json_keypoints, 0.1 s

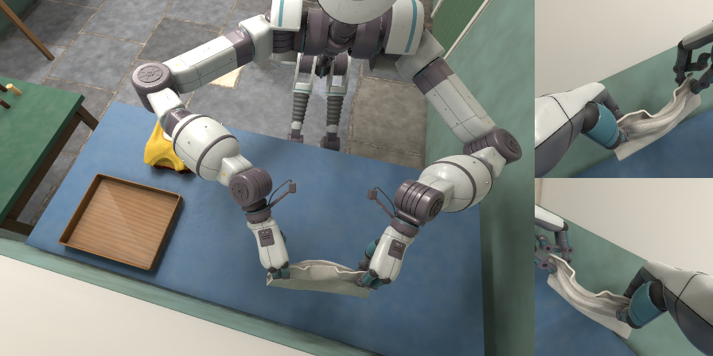R 882 -122 280, 31 27 -91, 91 20 37, 1, tips 23 44 153, 24 73 155, 9 56 78. L 879 84 276, 33 -25 -91, -91 17 -37, 0, tips 21 -47 153, 24 -74 155, 9 -56 79. Base. Camera 952 -144 1053, -39 -6 -92, -11 99 -2
{"right": {"points": [845.3, -153.7, 389.9, 873.1, -123.8, 276.6, 891.9, -119.7, 284.1], "thumb": [23.4, 43.7, 153.2], "index": [23.9, 73.3, 154.9], "middle": [8.9, 56.2, 78.1]}, "left": {"points": [840.1, 114.1, 385.7, 870.1, 85.3, 272.7, 888.3, 81.9, 280.1], "thumb": [21.3, -47.0, 152.6], "index": [23.8, -73.7, 155.1], "middle": [9.1, -56.2, 78.7]}, "base": [0.0, 0.0, 0.000]}

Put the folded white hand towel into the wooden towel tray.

{"right": {"points": [845.1, -154.4, 390.0, 873.2, -124.3, 276.8, 891.4, -120.4, 284.1], "thumb": [22.3, 55.8, 149.3], "index": [25.9, 61.4, 150.9], "middle": [8.9, 56.2, 78.0]}, "left": {"points": [839.8, 113.6, 385.9, 869.8, 84.9, 272.9, 888.0, 81.5, 280.3], "thumb": [22.0, -56.6, 149.5], "index": [25.6, -61.5, 151.1], "middle": [9.2, -56.2, 78.8]}, "base": [-1.1, -5.4, -0.001]}
